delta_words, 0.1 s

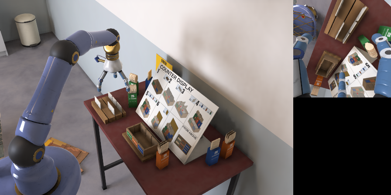R -151 812 1153, -1 100 -1, 86 1 52, 141, tips 0 -78 147, 68 39 147, -68 39 147. Base. Camera 1812, 0 61 79, 100 -1 0

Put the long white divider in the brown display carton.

R left 1 down 12 away 7 close 20t500510500i490495500m510495500 B500500500
